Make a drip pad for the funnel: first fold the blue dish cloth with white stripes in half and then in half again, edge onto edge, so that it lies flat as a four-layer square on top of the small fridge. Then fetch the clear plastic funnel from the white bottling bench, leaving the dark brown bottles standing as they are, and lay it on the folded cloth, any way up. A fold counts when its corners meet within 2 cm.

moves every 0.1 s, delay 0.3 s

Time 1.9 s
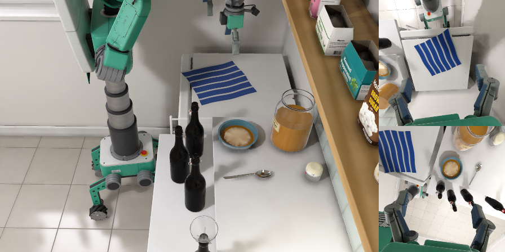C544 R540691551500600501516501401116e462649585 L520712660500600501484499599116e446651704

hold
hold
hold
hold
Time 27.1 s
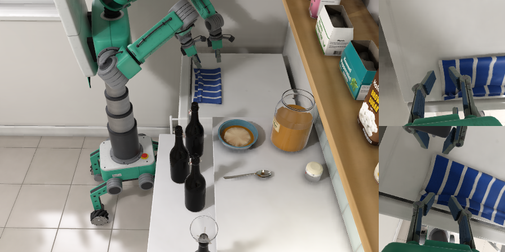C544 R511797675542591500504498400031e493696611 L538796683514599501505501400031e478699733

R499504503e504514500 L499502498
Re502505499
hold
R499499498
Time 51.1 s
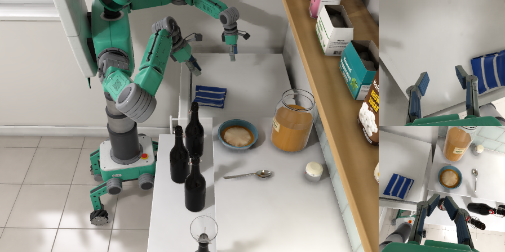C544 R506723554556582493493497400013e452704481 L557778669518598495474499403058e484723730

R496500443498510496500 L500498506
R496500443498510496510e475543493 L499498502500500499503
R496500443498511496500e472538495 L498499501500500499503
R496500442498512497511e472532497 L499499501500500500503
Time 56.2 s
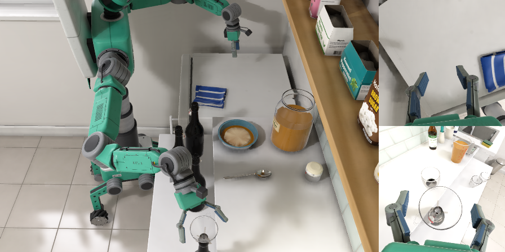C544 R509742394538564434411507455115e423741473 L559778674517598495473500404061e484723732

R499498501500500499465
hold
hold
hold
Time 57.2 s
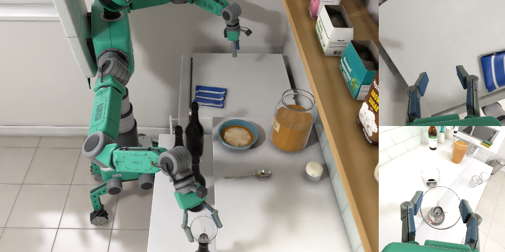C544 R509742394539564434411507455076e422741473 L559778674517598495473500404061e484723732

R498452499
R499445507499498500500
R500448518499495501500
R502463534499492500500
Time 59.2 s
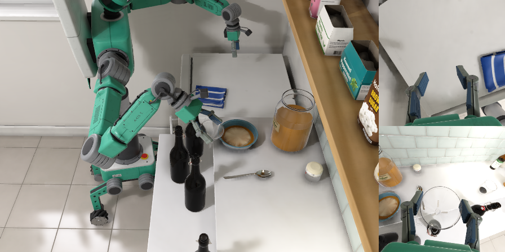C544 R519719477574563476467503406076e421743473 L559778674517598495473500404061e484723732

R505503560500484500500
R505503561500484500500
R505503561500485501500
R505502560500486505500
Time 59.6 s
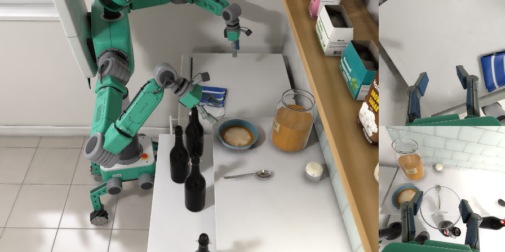C544 R521720501577563493489502401076e425741473 L559778674517598495473500404061e484723732

R504503560500487509500
R504503560499489512500
R504503560498490514500
R504503559497491514500
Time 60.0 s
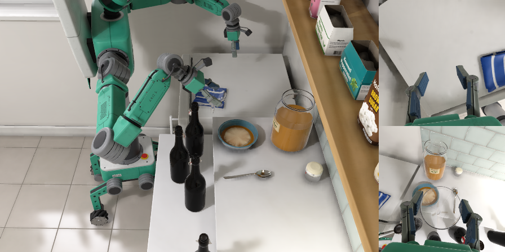C544 R524721525573568507509501400076e435732473 L559778674517598495473500404061e484723732

R504502558497492514500
R503503558497494514500
R503505558497495514500
R503512556496497514500
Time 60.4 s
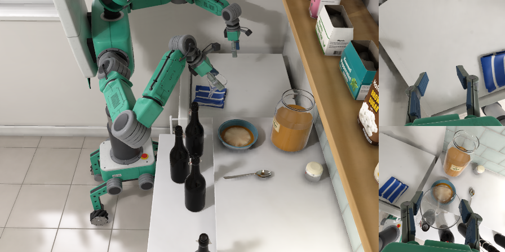C544 R526723549557582512521500402076e454716479 L559778674517598495473500404061e484723732

R503519552496498513500
R502528547497500513500
R501535543497502513500
R501540539497504513500e536498536
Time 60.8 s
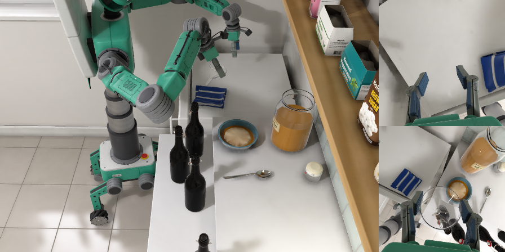C544 R528729572538592509525499403076e474701493 L559778674517598495473500404061e484723732

R501542537497505513500e535503536
R502543536498505513500e534509537
R501543536498506514500
R501542536498507514500
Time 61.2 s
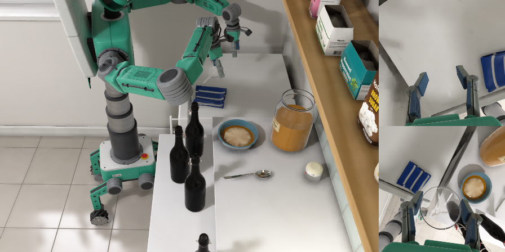C544 R530745589520598503521499402076e488699508 L559778674517598495473500404061e484723732

R501542537498507513500
R501542537499507513500e527522543
R501543536500507513500e524528541
R501543535500505513500e521531541
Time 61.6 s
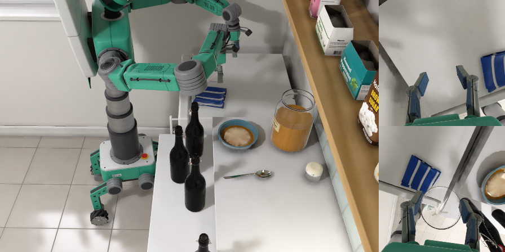C544 R531764604499600499511499401076e501703525 L559778674517598495473500404061e484723732

R501544533500503513500e518533541
R501546528500501509500e514532537 L498498501
R500547522500500505500e509531528
R499542513e506527520
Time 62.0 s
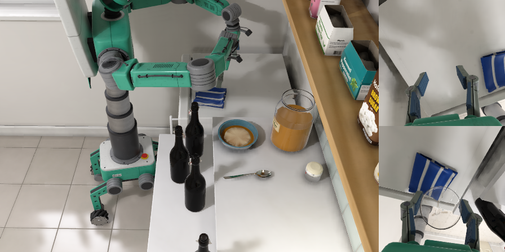C544 R532783618479598498504499400076e510714542 L559778674517598495473500404061e484723732

R499534507e503523511
R500523503e502516508
R499514501
R499505500
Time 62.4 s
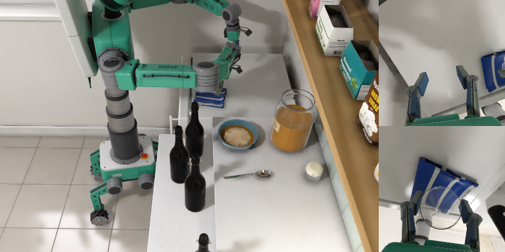C544 R532801625474597498504499400076e513725551 L559778674517598495473500404061e484723732

hold
hold
hold
R499499500500500500540
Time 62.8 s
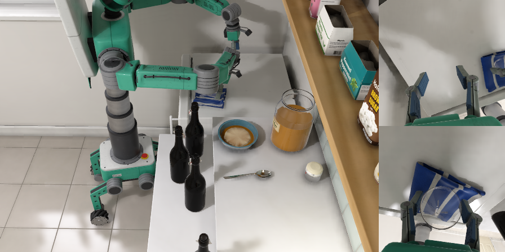C544 R532805625475597499504500400076e513727551 L559778674517598495473500404061e484723732

hold
hold
hold
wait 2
R499497500
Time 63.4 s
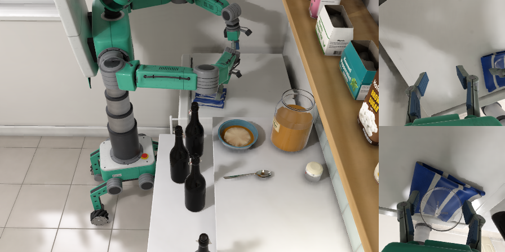C544 R532805625475597499504500400111e513727551 L559778674517598495473500404061e484723732

R501489500
R504479501
R506465501
R505456501e499482501
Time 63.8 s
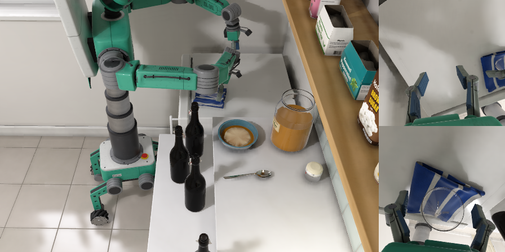C544 R533804625475597499504500400116e513726551 L559778674517598495473500404061e484723732

R503451501e498480500
R502451501e498480502
R500452500e497480501
R499455500e497481502
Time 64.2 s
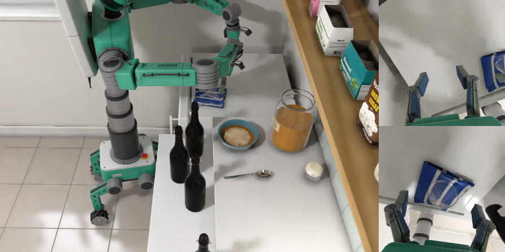C544 R535787625475597499504500400116e512718550 L559778674517598495473500404061e484722732

R498466500e498487503
R499477501
R499489501
hold
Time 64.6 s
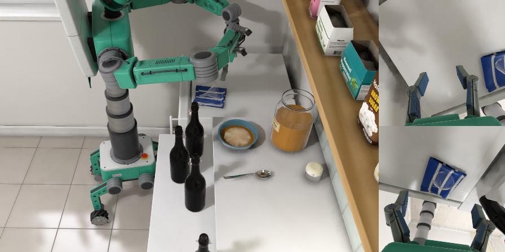C544 R536770625475597499504500400116e511710550 L559778674517598495473500404061e484723732

hold
hold
hold
hold
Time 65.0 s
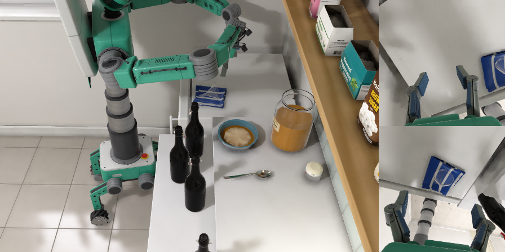C544 R536768625475597499504500400116e511709550 L559778674517598495473500404061e484723732

R499499500
hold
hold
R498499500
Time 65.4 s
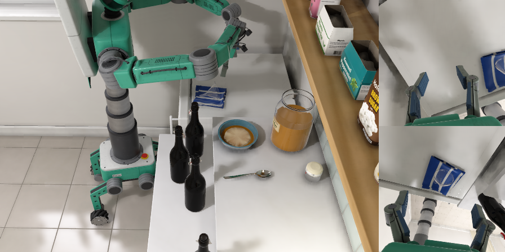C544 R536768625475597499504500400116e511709550 L559778674517598495473500404061e484723732

hold
hold
hold
hold
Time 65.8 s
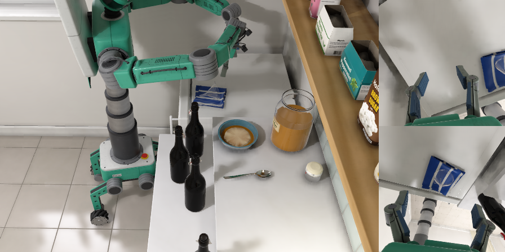C544 R536768625475597499504500400116e511709550 L559778674517598495473500404061e484723732

done
